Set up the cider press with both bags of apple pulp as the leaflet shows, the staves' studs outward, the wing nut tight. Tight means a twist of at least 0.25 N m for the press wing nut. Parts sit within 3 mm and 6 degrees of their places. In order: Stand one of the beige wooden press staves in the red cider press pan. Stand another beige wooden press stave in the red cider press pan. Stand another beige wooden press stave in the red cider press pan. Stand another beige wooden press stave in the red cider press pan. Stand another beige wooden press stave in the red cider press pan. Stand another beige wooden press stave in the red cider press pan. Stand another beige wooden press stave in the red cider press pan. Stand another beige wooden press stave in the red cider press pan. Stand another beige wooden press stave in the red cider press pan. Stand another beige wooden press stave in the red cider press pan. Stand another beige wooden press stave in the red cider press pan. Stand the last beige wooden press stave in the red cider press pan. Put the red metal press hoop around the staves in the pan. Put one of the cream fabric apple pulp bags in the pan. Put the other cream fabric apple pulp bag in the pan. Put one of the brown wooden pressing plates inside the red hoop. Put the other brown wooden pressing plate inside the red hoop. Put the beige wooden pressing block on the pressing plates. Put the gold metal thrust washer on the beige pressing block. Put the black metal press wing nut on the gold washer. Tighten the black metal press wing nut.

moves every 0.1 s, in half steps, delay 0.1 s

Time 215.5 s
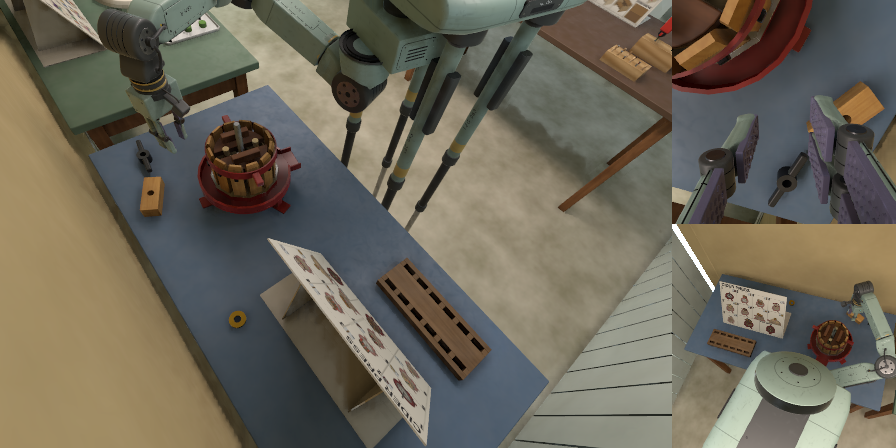C560 R416660389501600501433501426043e455608470

R405574464499592504500
R414588466499582504500
R440596475500558502500
R465594487500534502500
R484568493499516504500
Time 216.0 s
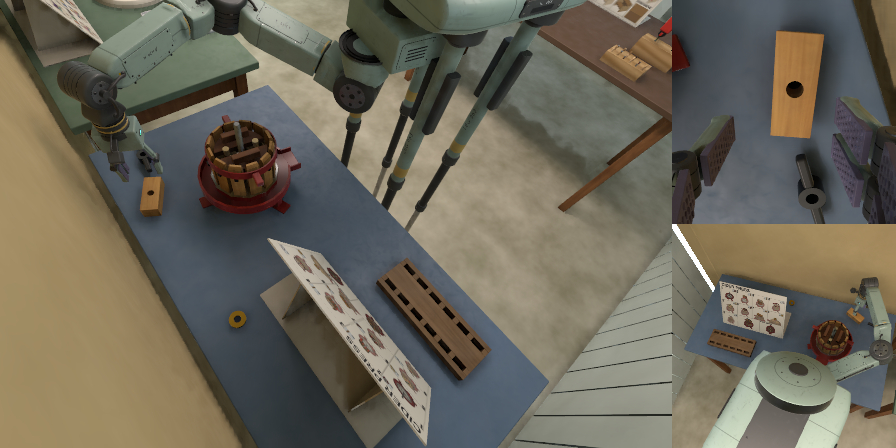C560 R398681382502600501402502479066e447615457

R495544497
R500522498
R500512500
R500506500500500500500
R500502500
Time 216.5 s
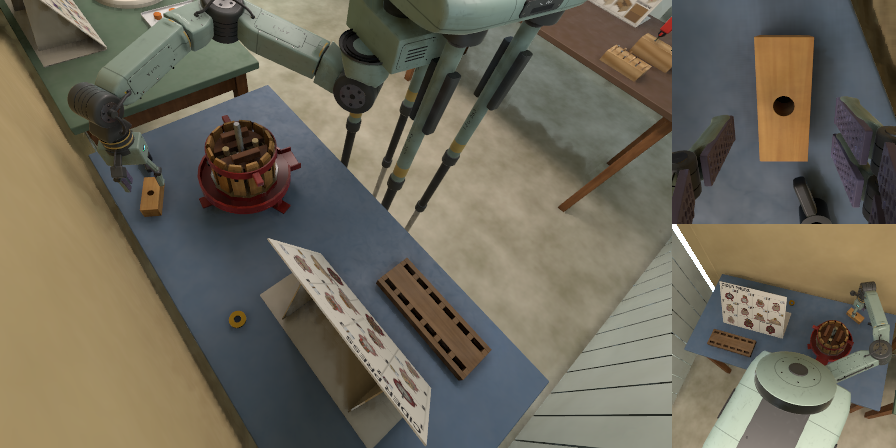C560 R396689381500600500401500484066e446620456

hold
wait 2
R500518498
R499538494
R498550492
R499552494
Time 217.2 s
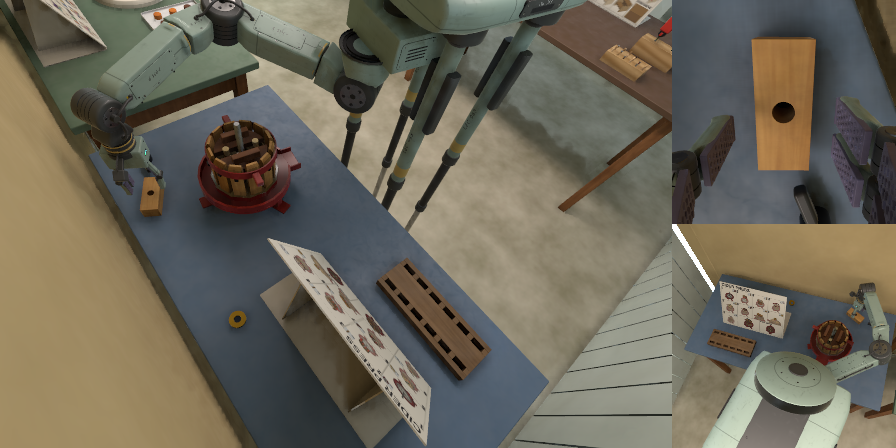C560 R396695380500600500401500484066e445623455

R500540498
R500526500
R500514500
R502506500498500500460
R502502500498500500460
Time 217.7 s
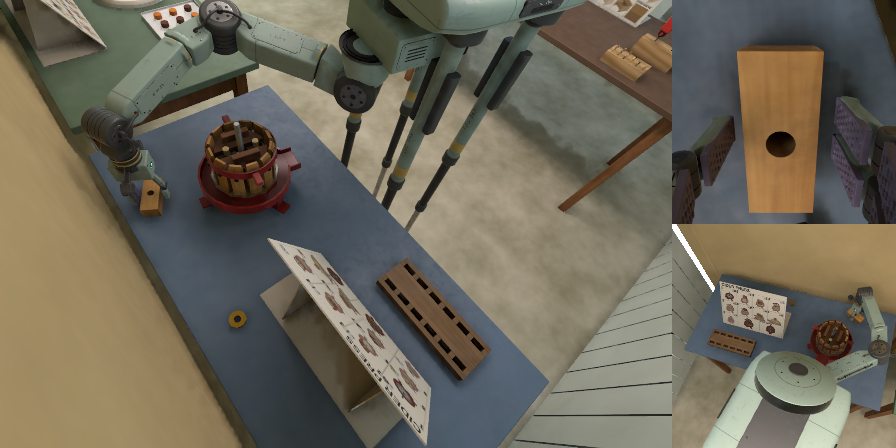C560 R396703380500600500401500484066e444627455

R500500500500500500460
R500500500500500500460
R500500500500500500460
R500500500500500500460
R500500500500500500490
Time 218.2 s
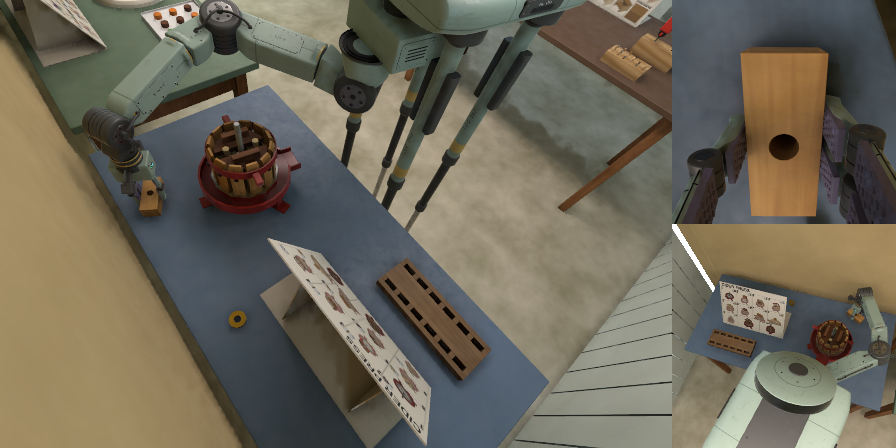C560 R396703380500600500401500484044e444627455

R500500500500500500490
R500496500500500500490
R502474500
R504444501
R509414504500498500500
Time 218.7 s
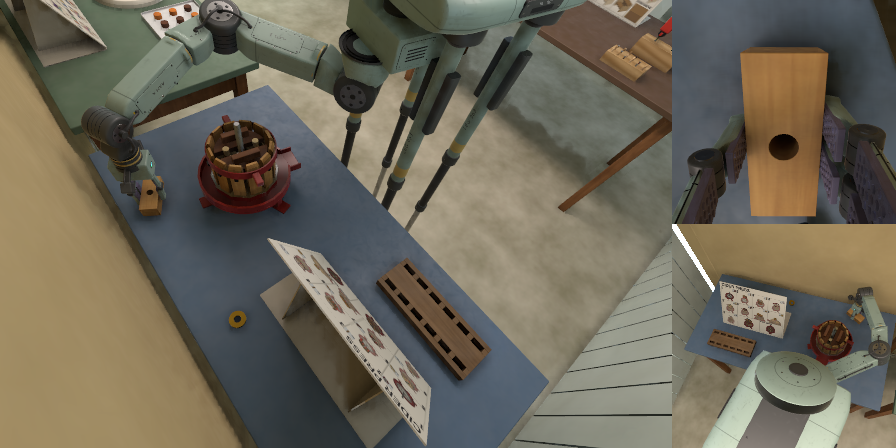C560 R397699380500600500401500484044e445624456

R520398506500496500500
R533390510502494500500
R547392513502492500500
R560400517500490498500e523466536
R573404520500488498500e525478542
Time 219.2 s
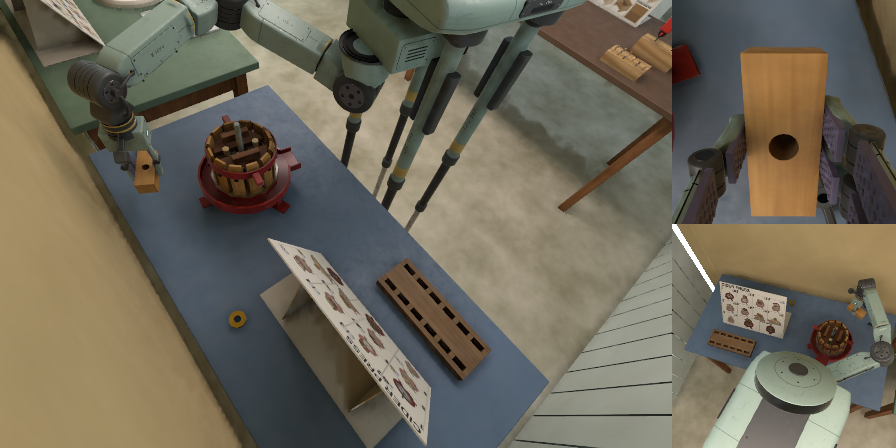C560 R405671382499600500402499478044e451610463

R582414525502488498500
R591420525502486498500
R593422525502484498500
R591424525502486498500
R591426527502486498500
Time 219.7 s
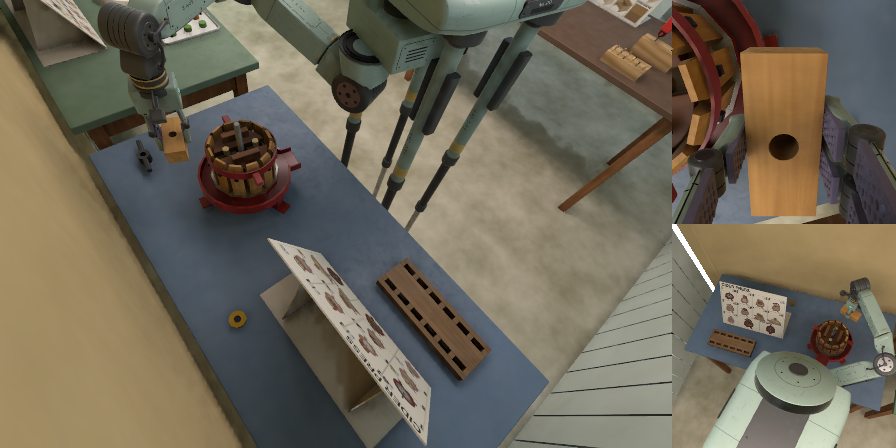C560 R429648389499600500406499466044e461600474

R593428527500484498500
R591438525499486496500
R586456522501486496500
R570484515502488498500
R551508510502492498500
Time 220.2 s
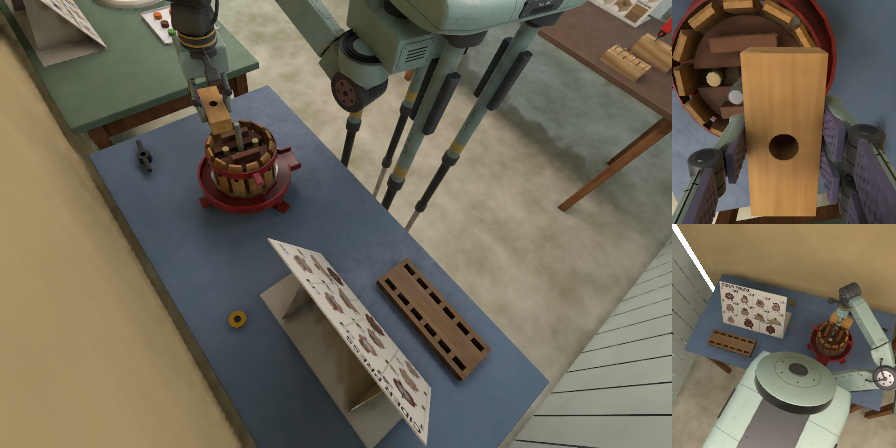C560 R453633395499600500412499453044e469595482

R527522505
R511528502
R502520500
R500508500
R502502500
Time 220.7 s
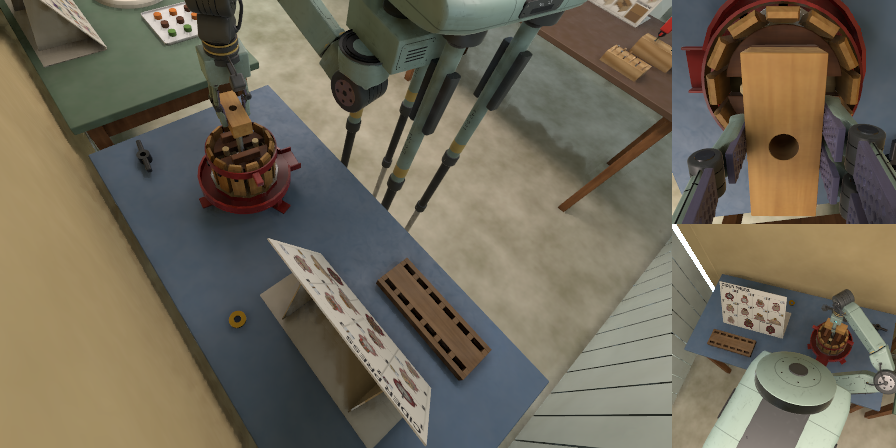C560 R458638396500600500413500451044e469597483

hold
hold
hold
R500502500
R500506500
R502510500
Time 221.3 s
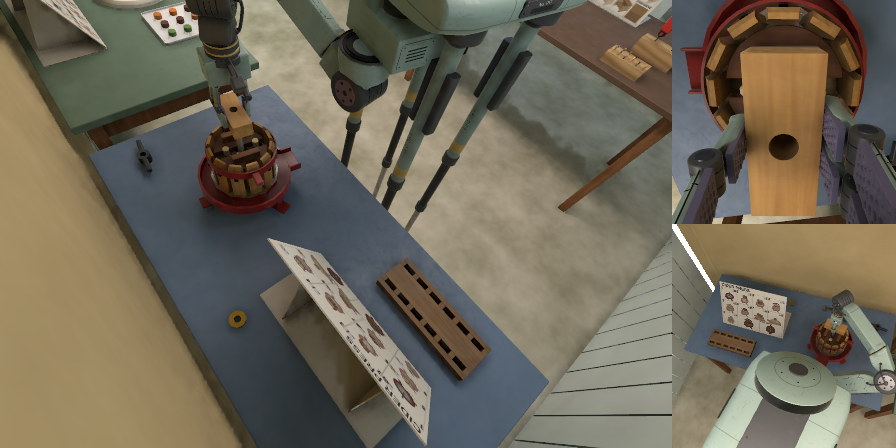C560 R459639396500600500413500451044e469598484

R502510500500498500500
R502510498
R502510498
R502512500
R502510500
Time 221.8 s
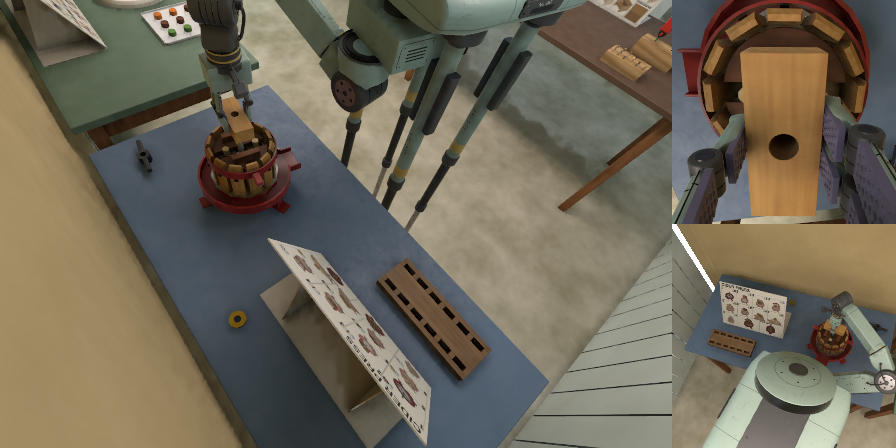C560 R459642396500600500413500451044e468599484

R500510500
R500510500
R500510500
R500510500
R500510500
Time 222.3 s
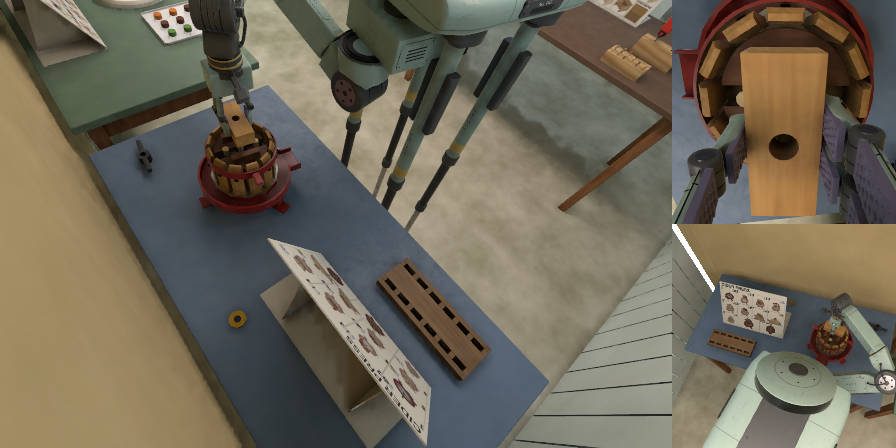C560 R459645396500600500413500451044e468600484

R502510500
R502512500
R500512498
R500510498
R500510498
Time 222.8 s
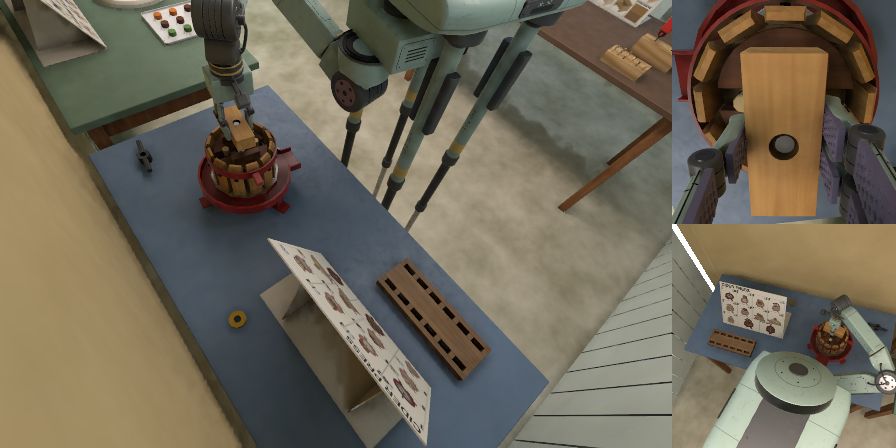C560 R459648396500600501413500451044e467601484

R502510498
R502510498
R502512498498500500500
R502512498e492514502
R502510498e488518500
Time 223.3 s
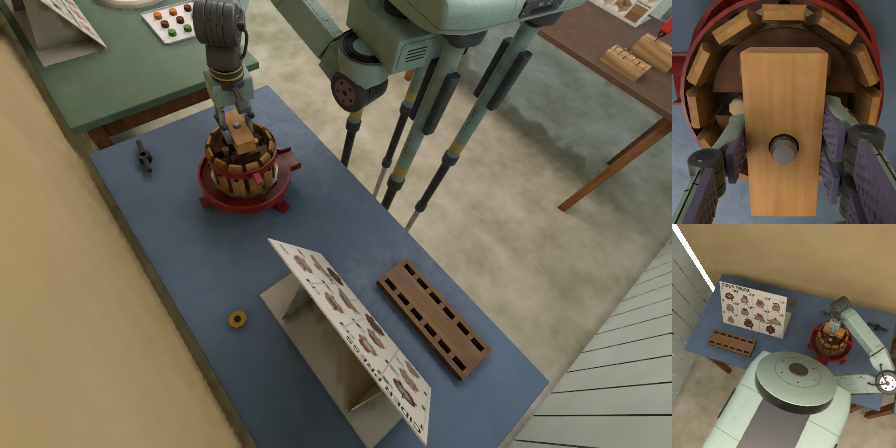C560 R459651396500600500413500451044e467602485

R502510498e489518498
R502512498e489518498
R502512498e489516498
R502512498e493512497
R502512498
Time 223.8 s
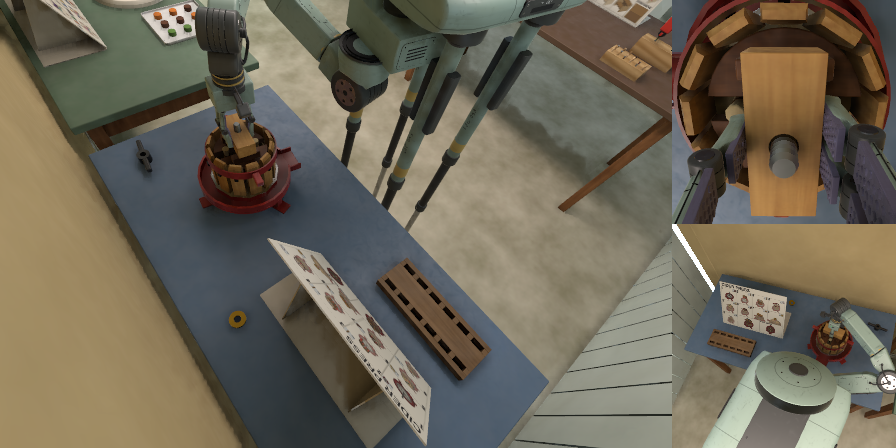C560 R459654396500600500413500451044e464607485

R502510498
R502506498
hold
hold
R500500500
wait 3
R500500500500500500515
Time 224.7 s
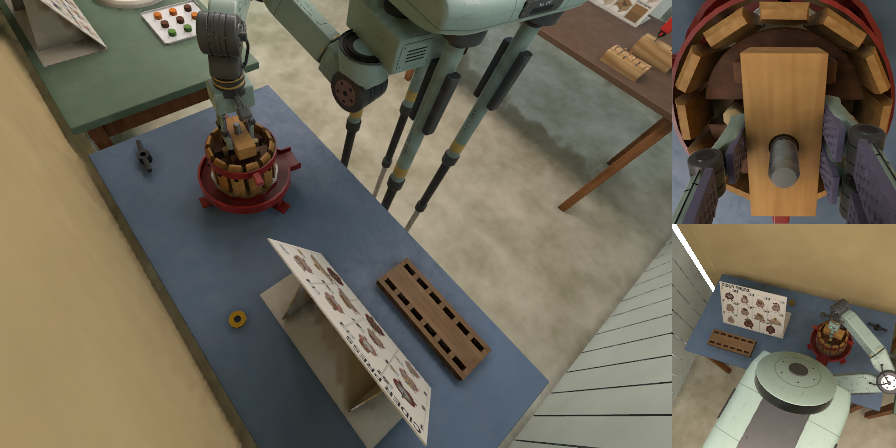C560 R459655396500600500413500451044e464608485

R500500500500500500512
hold
hold
hold
hold
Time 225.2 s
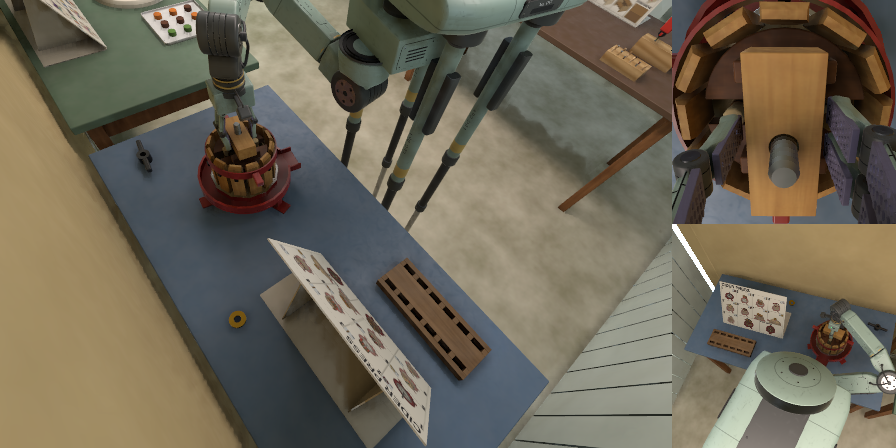C560 R459655396500600500413500451056e464608485

R500490500
R500468500
R501450496500500500506
R501438485
R502446461
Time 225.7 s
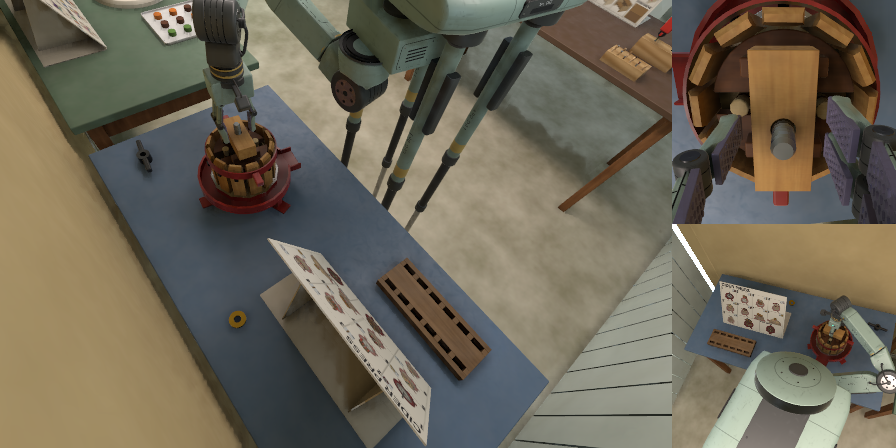C560 R459645394500600499413500451061e464604483

R504474426
R504500395e447490396
R506520385e443506385
R508532384e455506387
R508536384e456528382
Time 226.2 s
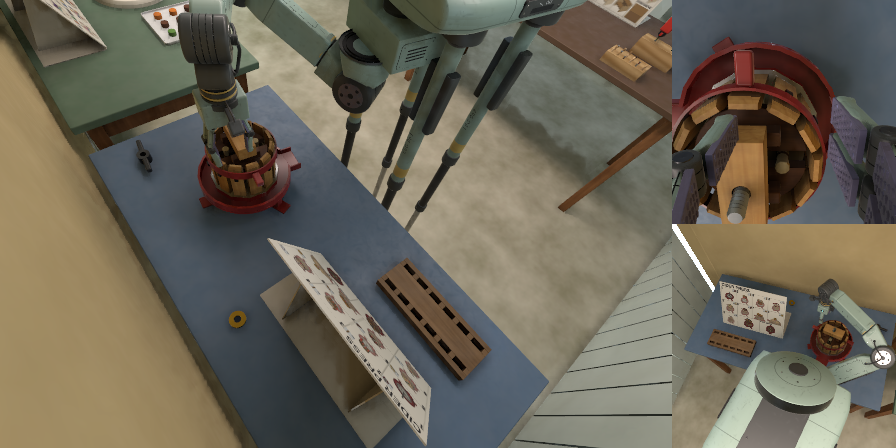C560 R460645371500600500413501451062e455600462

R508538384e463534383
R507542382
R505538383498498502500
R505536383
R505538383
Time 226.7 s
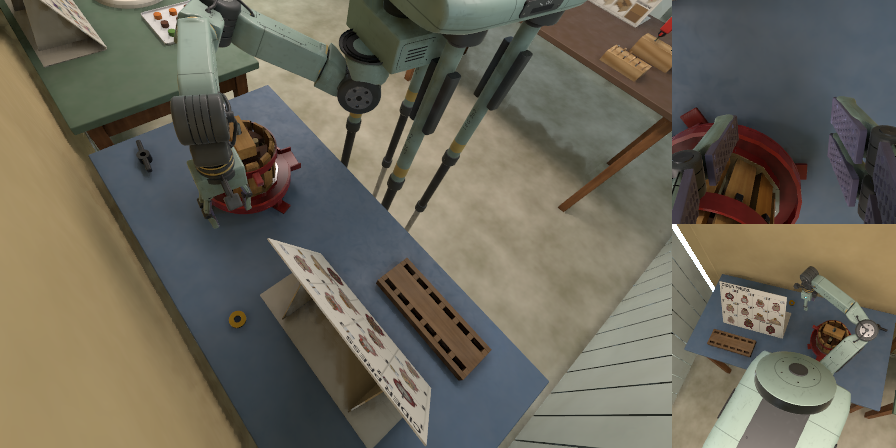C560 R462655336500600501413501450062e448606424

R507542382
R510546386
R510554388
R507562401
R506568425
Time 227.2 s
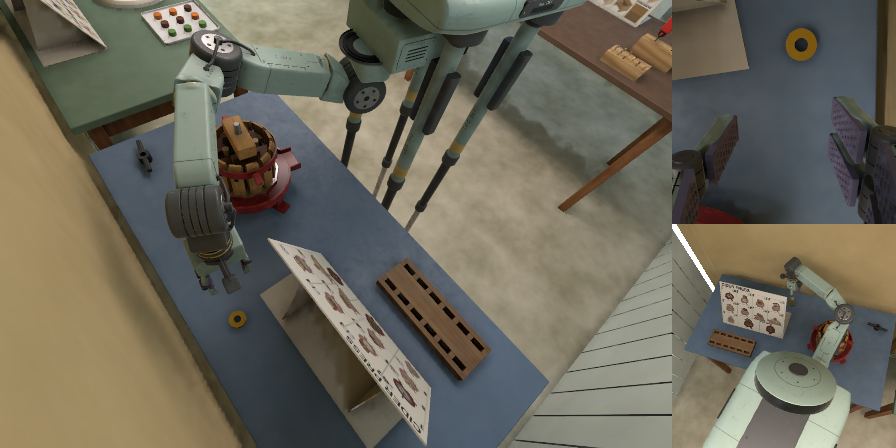C560 R465669305500600501413501450062e454614394

R503562455
R502550477
R499534494
R498518500
R498508500
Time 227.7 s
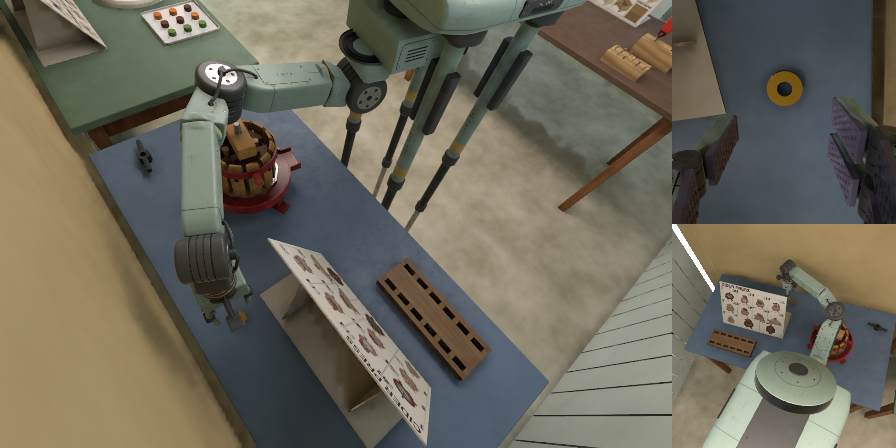C560 R465680299500600500413500450062e455620389

hold
hold
hold
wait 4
Re502492500
Re510466500
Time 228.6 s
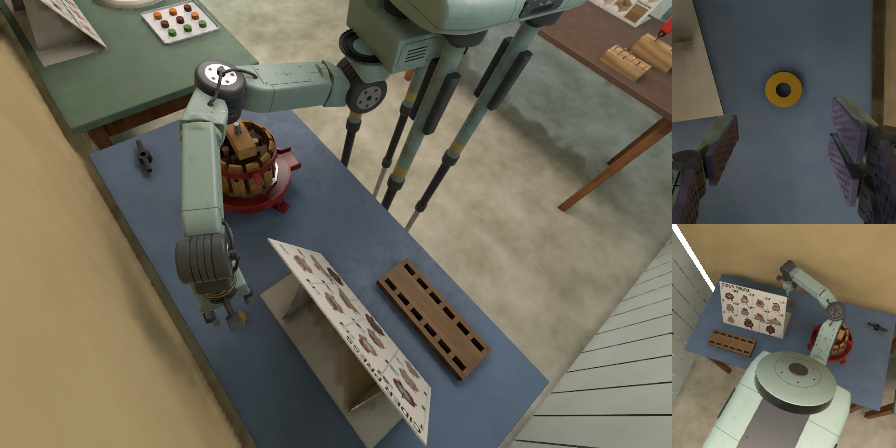C560 R465680299500600500413500450062e455620389

Re518446500
R500498500e524440497
Re526442497
Re529444494
Re531448494
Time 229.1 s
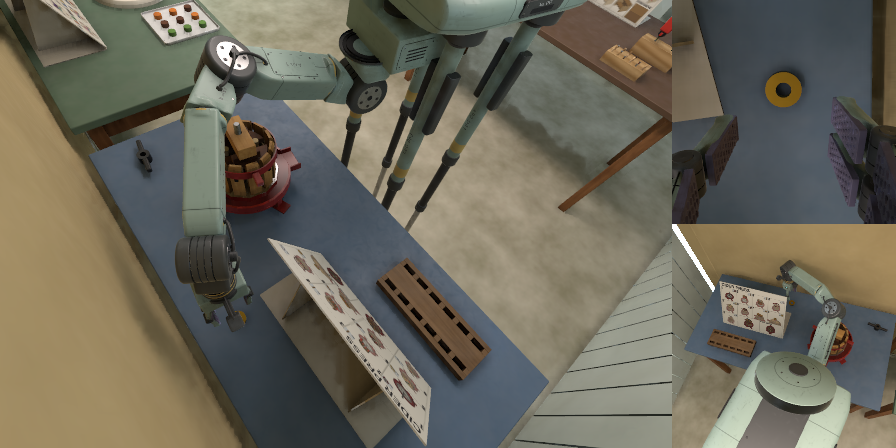C560 R465680299499600500413500450062e462604388

Re527460493
hold
hold
R498500500
hold
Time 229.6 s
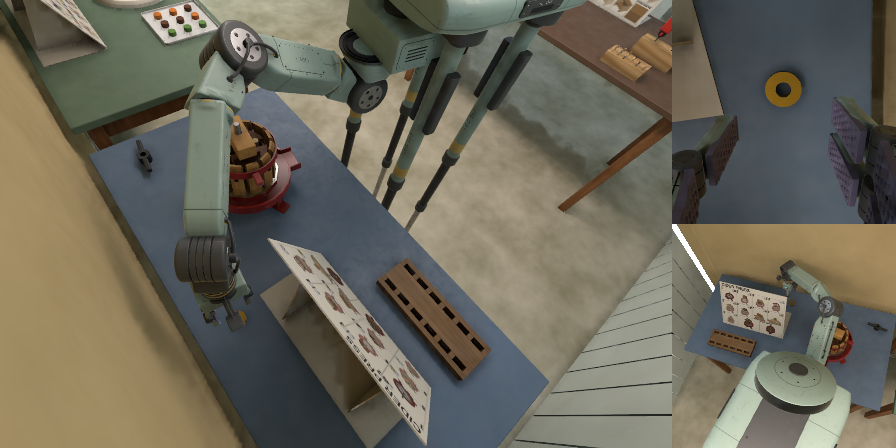C560 R465680299500600500413500450062e465599388

hold
R502520500e491516498
R502542500e479538498
R498568500e467564498
R496584501e463582499
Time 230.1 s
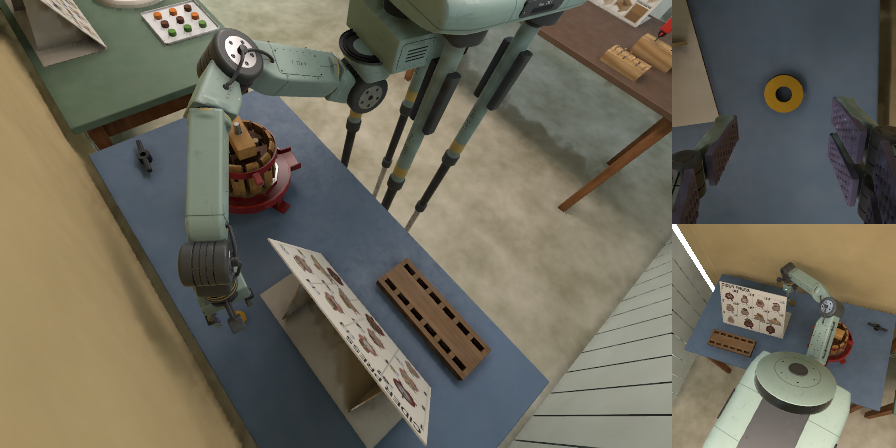C560 R465688299500600500414500450062e461607387

R498582498500500498500e475568497
R500568498e490542492
R502548500e496526493
R500530500
R500516500
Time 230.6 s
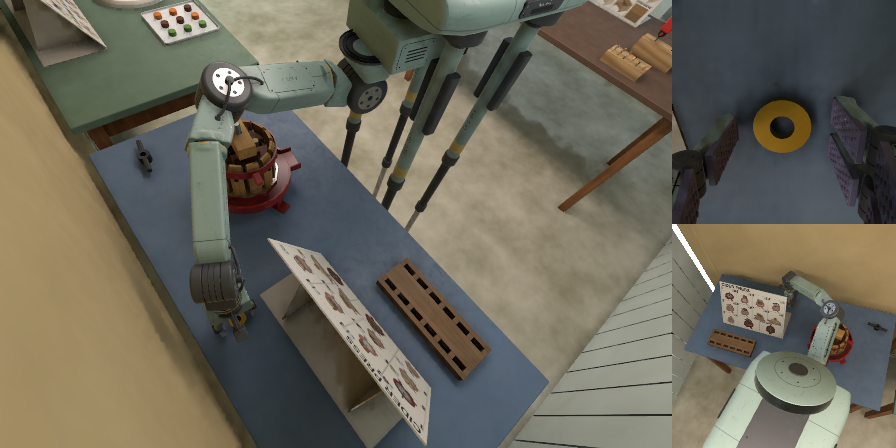C560 R465705299500600500414501450062e457619386

R500508500500500500460
R500502500500500500460
R500500500500500500460
R500502502500500500460
R500502502500500500460
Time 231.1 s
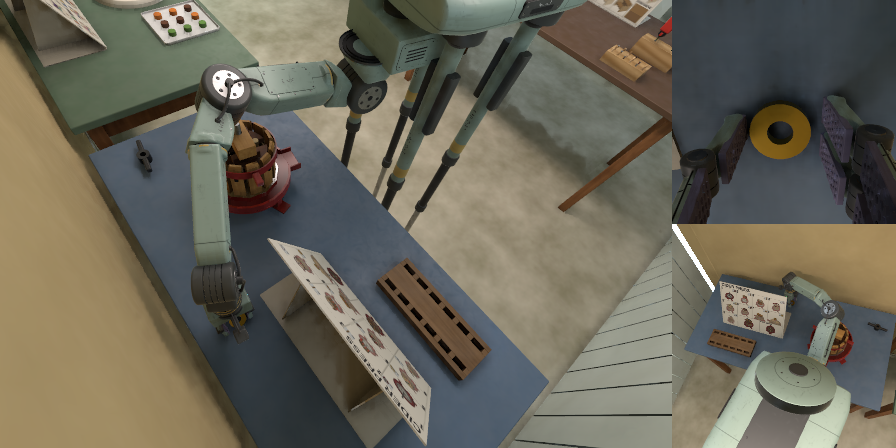C560 R465706299500600500414500450042e457619386

R500502502500502500460
R500504500500502500490
R500504500500500500490
R500498500500500500490
R500476500
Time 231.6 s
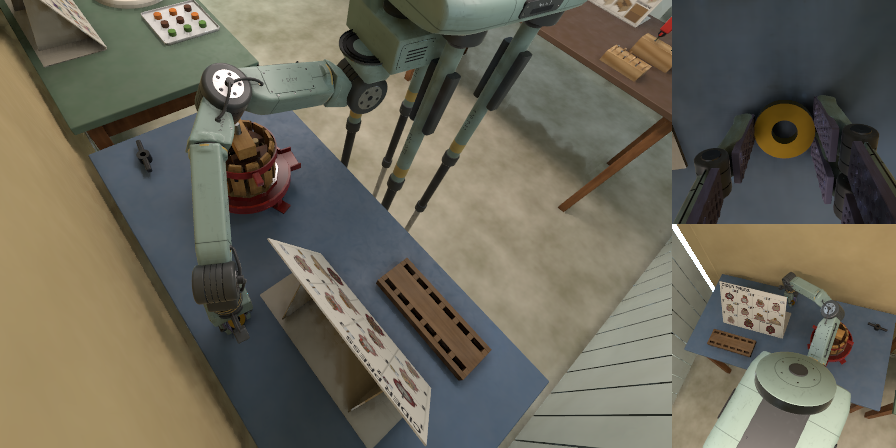C560 R465706299500600500413500450038e457619386

R499444504
R496412523
R497394545e481460557
R495396570e464482578
R493408587e461496589
